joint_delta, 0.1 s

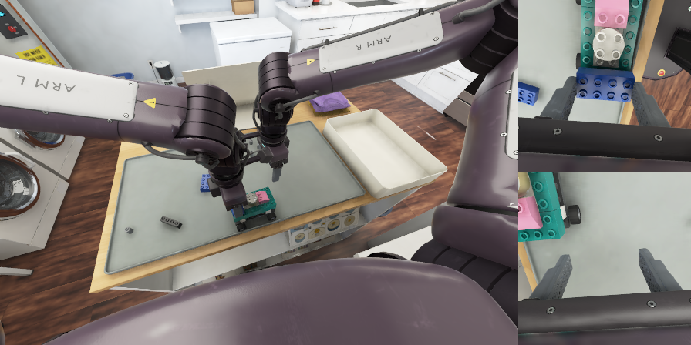R joints 126 28 -124 112 -65 24 71, 444 -120 108, 0 0 -100, 99 14 0, 78. L joints 122 15 -107 120 -67 23 113, 344 4 118, 0 0 -100, -99 -14 0, 62. Torso joints 688. Base. Head -12 54. Camera 127 -16 539, 57 -12 -81, -21 -98 0

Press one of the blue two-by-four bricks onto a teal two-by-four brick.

R500499501500500501501500 L499500499500500500500490
